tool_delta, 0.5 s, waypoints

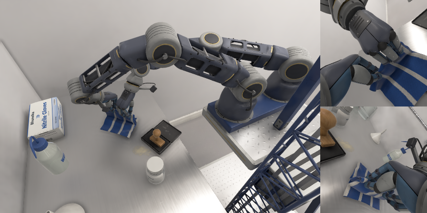R -158 583 520, -7 100 -5, -58 -8 -81, 0, tips 13 26 105, 21 38 104, 4 41 106, -10 37 101. L -223 580 557, 1 100 1, -46 1 -89, 0, tips 14 -31 104, 18 -44 106, 3 -42 105, -11 -38 102. Camera 646, -2 71 70, 100 2 0

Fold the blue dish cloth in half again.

R499497456501500500499t501516495i496493497m500494497r500500500 L501492457500500501500t500487495i499510496m501504498r500500500
